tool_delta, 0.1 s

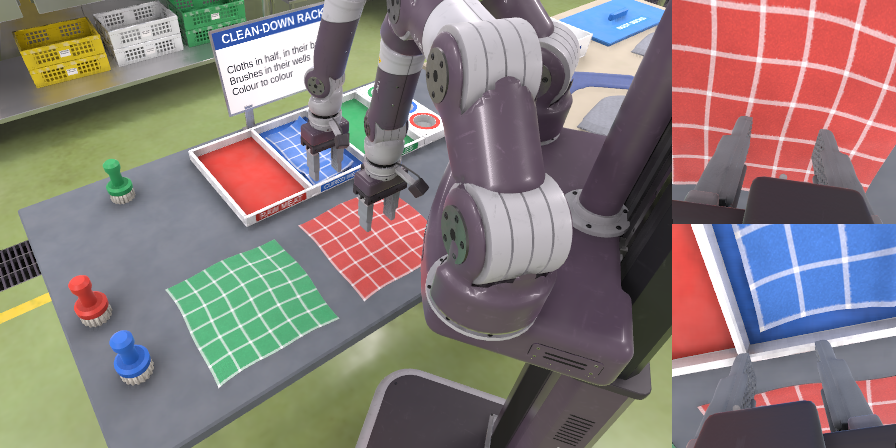R -19 699 892, 0 100 0, 83 0 56, 50. L 89 699 734, 0 100 0, 83 0 56, 50. Base. Camera 758, 0 70 72, 100 -1 0

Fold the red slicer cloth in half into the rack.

R501500501500500500500 L501500500 B461530499
